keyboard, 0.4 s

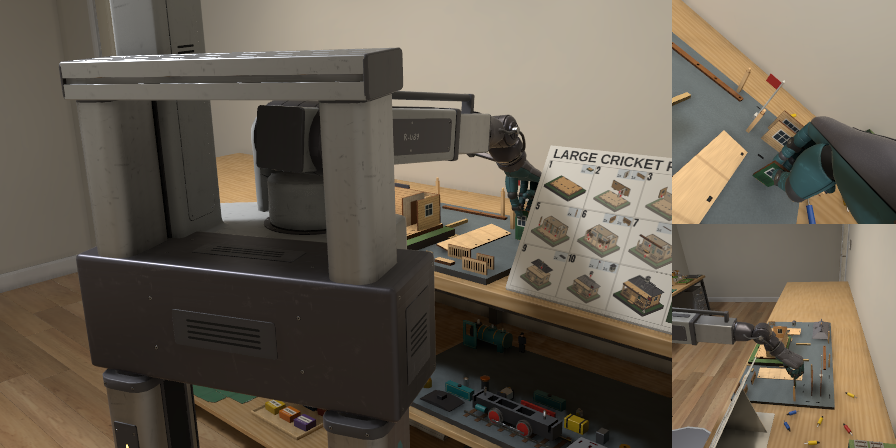R 401 466 1684, 0 100 0, 75 0 66, 0, tips 15 40 122, 24 55 121, 6 55 122, -8 30 73, -16 31 64. Base. Camera 550, -1 27 96, 100 5 0

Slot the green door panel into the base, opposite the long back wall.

> a1 r36 thumb 0 -2 0 middle 0 1 0 ring 0 -1 -4 little -1 0 -4
